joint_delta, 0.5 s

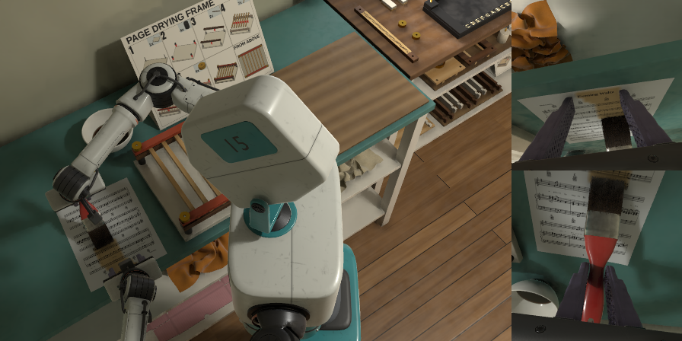R joints 97 27 -102 87 -106 93 -62, 563 -214 121, 23 -37 -90, 85 53 0, 23. L joints 70 26 -97 110 42 -48 -140, 443 -75 18, 35 -55 -76, 85 53 0, 66. Torso joints 343. Base. Camera 59 545 1438, 4 -55 -84, -100 -4 -2

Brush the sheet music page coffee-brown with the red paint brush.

R504534475450453467429487 L499497497495503499499500 B500500500
